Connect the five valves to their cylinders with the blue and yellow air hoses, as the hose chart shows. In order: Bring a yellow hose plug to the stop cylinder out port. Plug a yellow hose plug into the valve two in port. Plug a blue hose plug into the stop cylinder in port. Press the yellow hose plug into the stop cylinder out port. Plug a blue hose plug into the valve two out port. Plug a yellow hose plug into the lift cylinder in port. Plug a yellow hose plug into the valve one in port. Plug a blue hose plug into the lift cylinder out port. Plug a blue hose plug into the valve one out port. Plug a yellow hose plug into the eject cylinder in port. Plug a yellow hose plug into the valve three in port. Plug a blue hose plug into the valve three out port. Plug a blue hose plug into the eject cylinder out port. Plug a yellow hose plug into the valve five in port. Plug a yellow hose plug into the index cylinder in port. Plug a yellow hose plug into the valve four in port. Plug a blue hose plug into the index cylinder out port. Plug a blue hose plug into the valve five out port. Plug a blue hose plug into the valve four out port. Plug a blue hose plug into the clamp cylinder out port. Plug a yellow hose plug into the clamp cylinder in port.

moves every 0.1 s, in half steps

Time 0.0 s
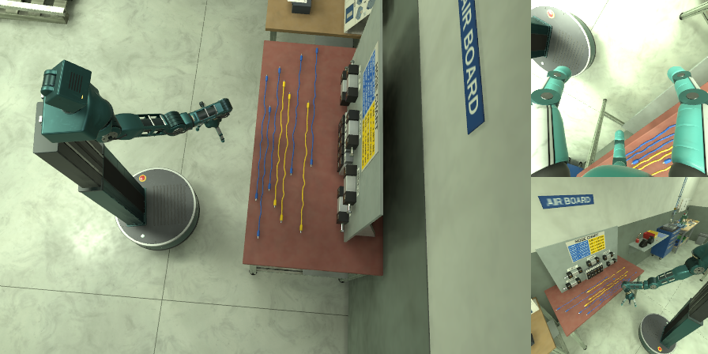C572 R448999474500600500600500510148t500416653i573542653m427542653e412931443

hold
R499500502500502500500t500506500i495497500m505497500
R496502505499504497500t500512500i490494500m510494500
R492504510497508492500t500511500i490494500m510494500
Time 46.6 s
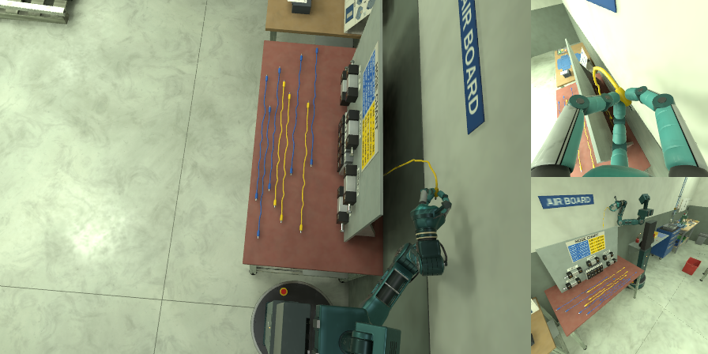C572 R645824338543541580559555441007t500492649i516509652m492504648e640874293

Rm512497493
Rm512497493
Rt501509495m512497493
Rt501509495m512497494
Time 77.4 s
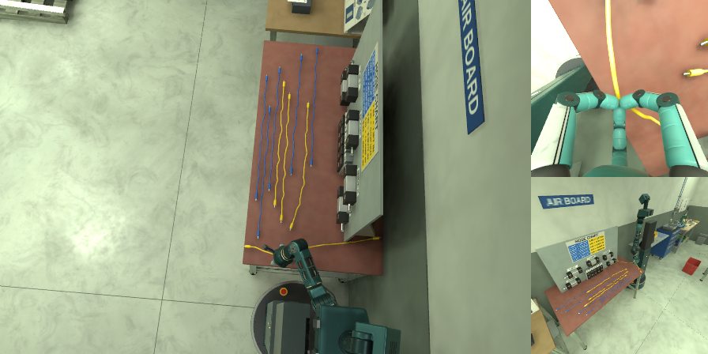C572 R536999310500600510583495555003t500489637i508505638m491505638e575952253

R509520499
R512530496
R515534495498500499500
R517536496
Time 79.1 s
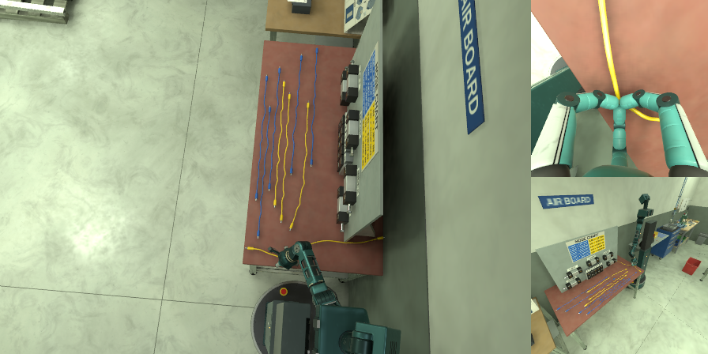C572 R543999310501600507583495555004t500489637i508505638m491505638e576951256

Rt500487500i511507499m489506498
Rt500485501i514508499m486508499
Rt500489501i513508501m487507501
Rt500494500i507504500
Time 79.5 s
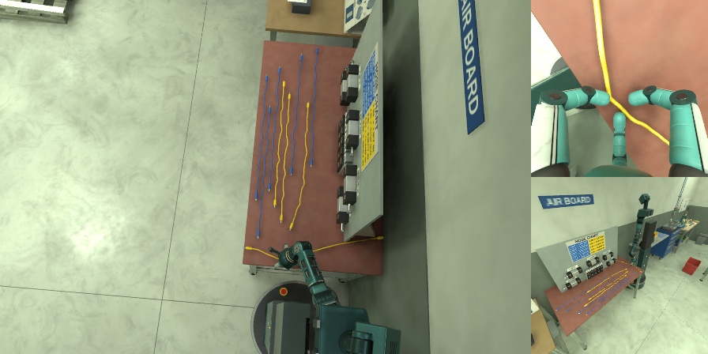C572 R543999310501600507583495555033t500475636i521512636m479512637e576951256

R500500500t500496500
Rm499500500
Rt500500501
Rt500501500
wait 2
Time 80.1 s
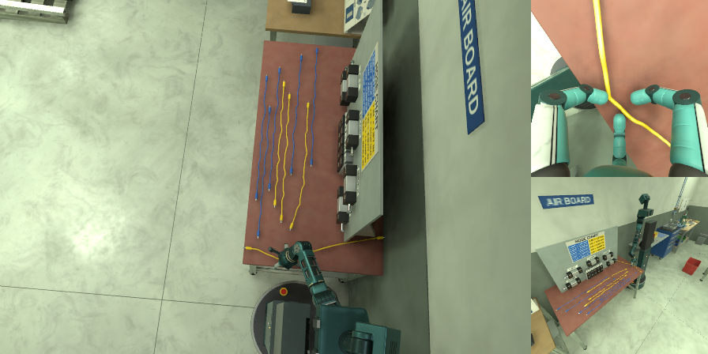C572 R543999310501600507583495555037t500473637i523513636m477513637e576951257

hold
R500494500
R500486500499502502500
R502474501499506502500
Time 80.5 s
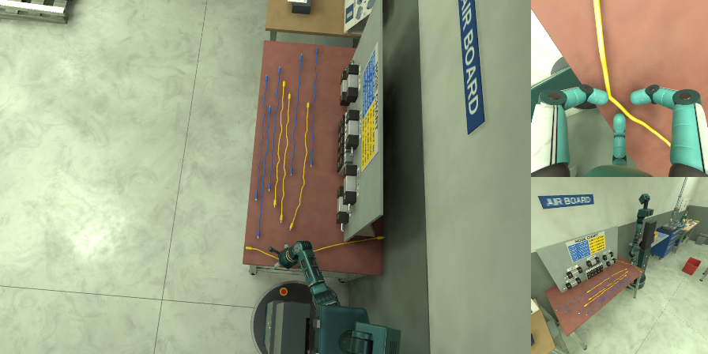C572 R543999310500600507583496555036t500473636i523513636m477513637e576951256

R504464501499508502500
R504454500499510502500
R505450498499514502500
R507450498499518502500
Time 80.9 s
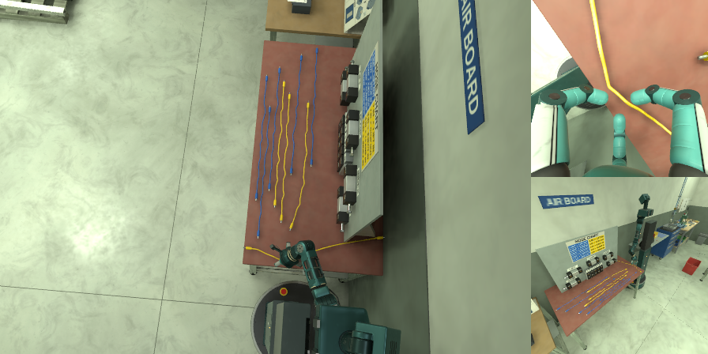C572 R544999310500600507587497548036t500473636i523513636m477513637e578952252

R508452501499518502500
R513454499499520502500
R518454498500522500500
R523456496498524499500
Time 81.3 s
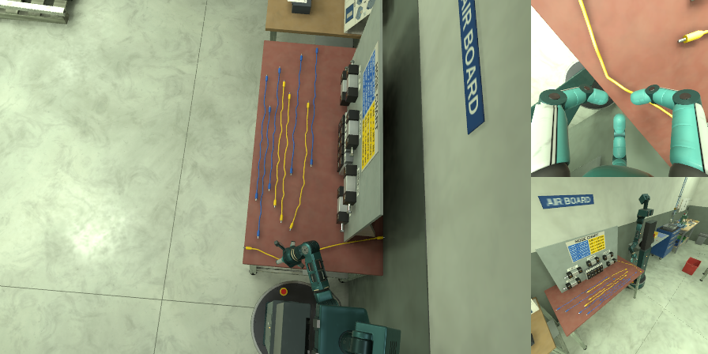C572 R547999309499600507594498535036t500473636i523513636m477513637e580954248

R527456496499526502500
R533456493499530502500
R537456493499532502500
R541458495499532502500
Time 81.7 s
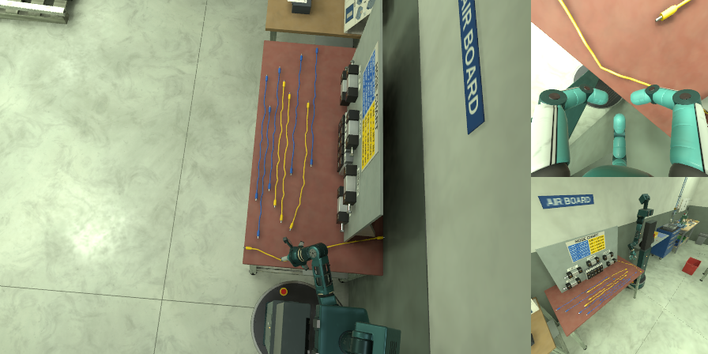C572 R552999309499600506598500517036t500473636i523513636m477513637e583955243

R543460495499534502500
R543466495497534501500
R539472494498530499500
R528482494500522500500
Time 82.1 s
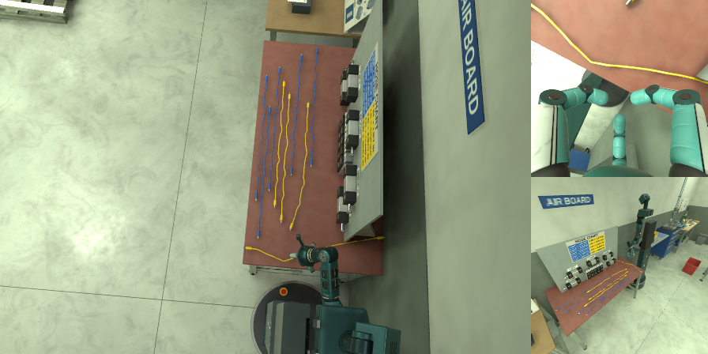C572 R562996307499600505600501491036t500473636i523513636m477513637e585956239

R517488496500512500500
R507494498500506500500
hold
hold
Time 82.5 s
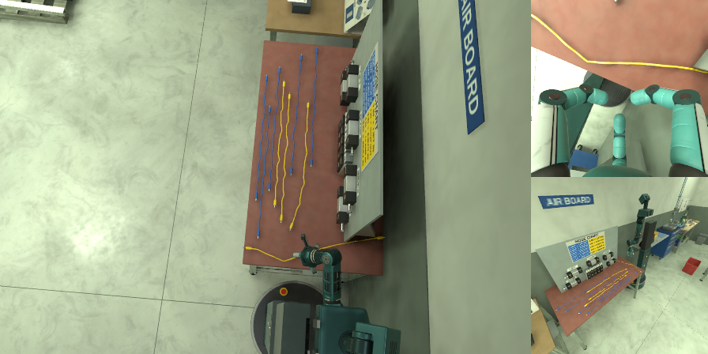C572 R565995307499600506599502484036t500473636i523513636m477513637e585956237

hold
Rt500494506i506503506m494503506
Rt500481513i521512516m479512515
Rt500459517i534520517m466520516
Rt500454511i540523510m461523510
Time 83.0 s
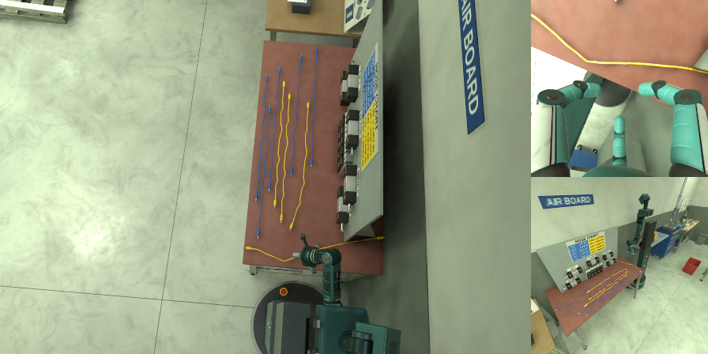C572 R564995307499600506599501485077t500454650i541524651m459524651e585956237

Rt500463503
Rt500479498i519511498m481511498
hold
Rt500497499m495503499
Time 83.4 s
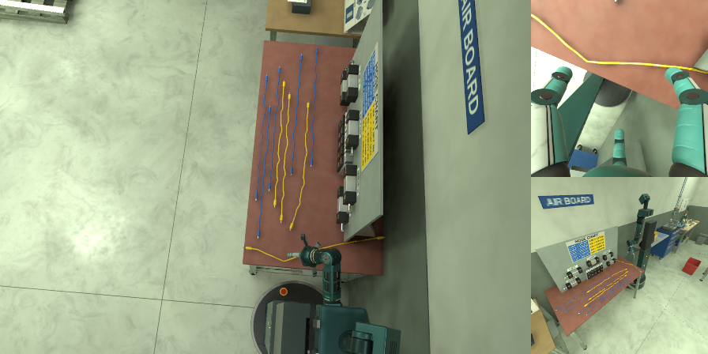C572 R564995307499600506599501485148t500416653i571541653m429541653e585956238

hold
hold
R505498498500504500500t500506500i498499500m503498500
R513494494500508500500t500513500i493496500m508496500
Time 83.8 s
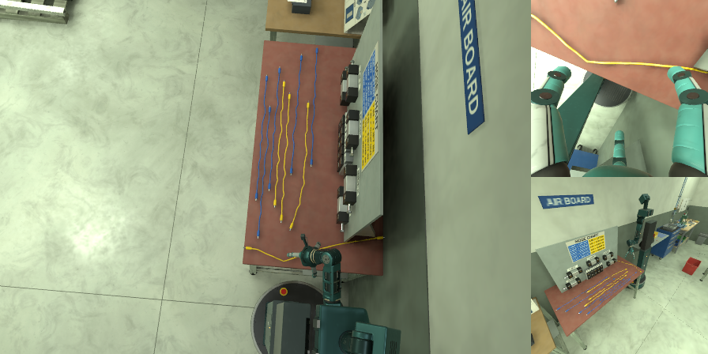C572 R565994307500600506599501484148t500417653i572542653m428542653e585956237

R526488489499516502500t500512500i490494500m510494500
R538484485499524502500t500509500i490494500m510494500
R548480482500532500500t500506500i490494500m510495500
R555478481500534500500t500505500i490494500m510494500
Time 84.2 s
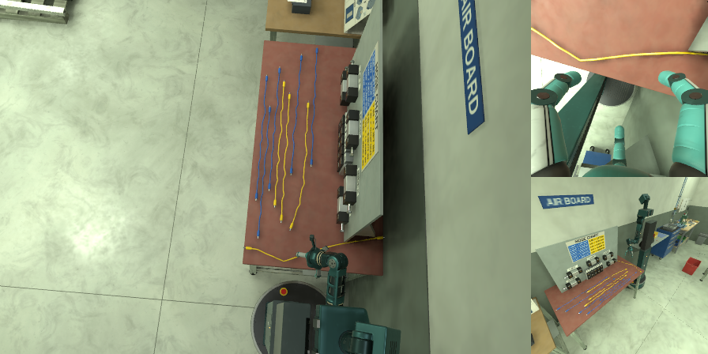C572 R572991304499600505595502468122t500431653i560535653m440535653e586957233

R560476483499534502500t500504500i490494500m510494500
R563474486499534502500t500505500i490494500m510494500
R563474488500534500500t500507500i490494500m510494500
R563476488498532499500t500508500i490494500m510494500
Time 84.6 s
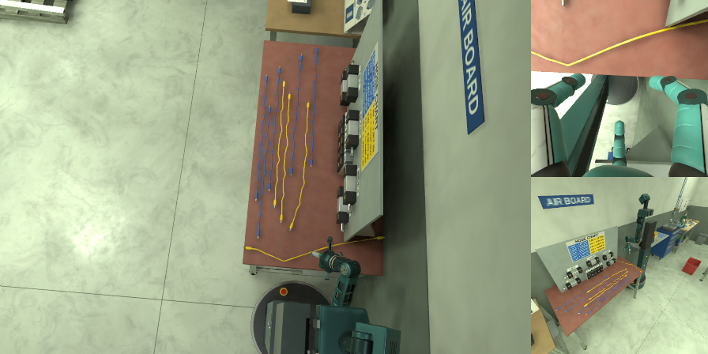C572 R585986301499600506584504445100t500437653i548528653m452528653e587957229

R566476490498530499500t500508500i490494500m510494500
R571472494500530500500t500508500i490494500m510494500
R575472495500532500500t500509500i490494500m510494500
R579472497500534500500t500508500i489494500m511494500
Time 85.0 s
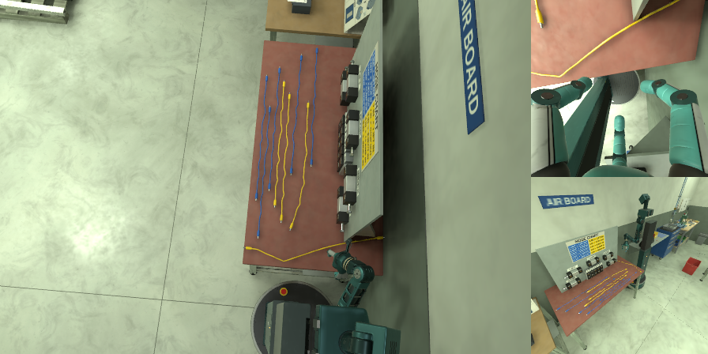C572 R600980299499600506569505428075t500448653i537521653m463521653e589957231

R583470496500534500500t500511500i489494500m511494500
R586468499500532500500t500512500i490494500m510494500
R584468501497528501500t500512500i495497500m505497500
R580468504497524501500t500513500i496498500m504498500
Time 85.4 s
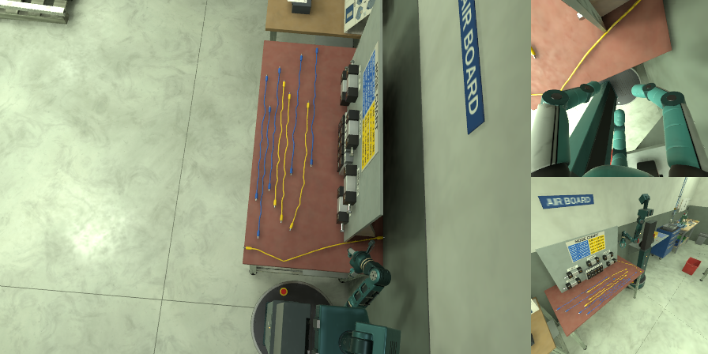C572 R618974299499600506550505414048t500461653i525515653m475515653e595956238

R570468508500516500500t500503499i498499499m503499499
R561468515t500504499i493496498m507496498
R555464535501502498500t500503500i499500500m501500500
R556462554
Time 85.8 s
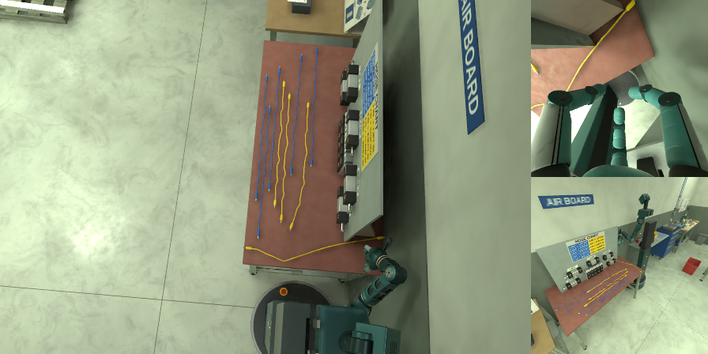C572 R630968301499600506544506410038t500467652i522512652m479512652e605952246

R549462571503500499500t500504501
R542466579t500502499i498499499m502499499
R530472583t500502500i501500500m499501500
R520478581
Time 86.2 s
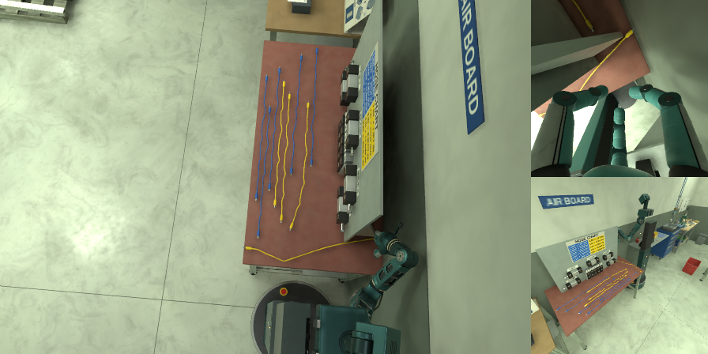C572 R641960319499600507544506410036t500472652i522513652m478513652e615944260

R512484580
R509488581
R507494586
R506498588
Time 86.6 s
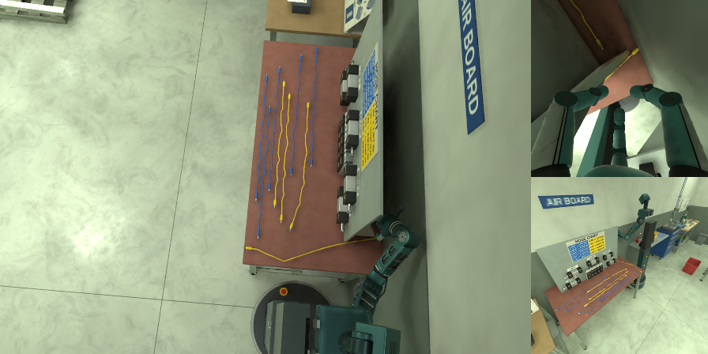C572 R643957336499600506544506410038t500472653i523513652m476514652e618936271

R505504592502500501500
R503508591503502503500
R498512581504502506500
R495518567503502508500
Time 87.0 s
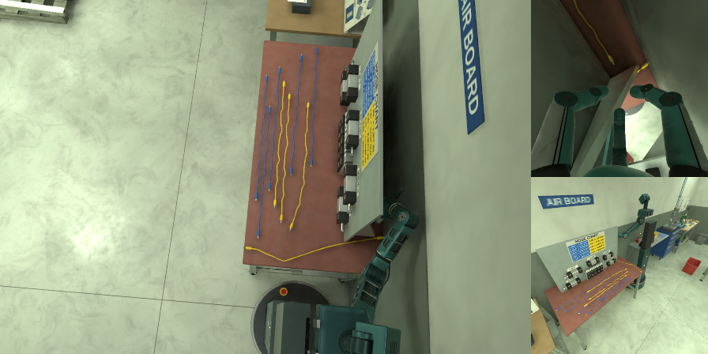C572 R643958353497600506543507410038t500472653i523513652m476514652e620926282

R487532549502504512500
R481548533502504516500
R475562520504504517500
R473566513504504517500
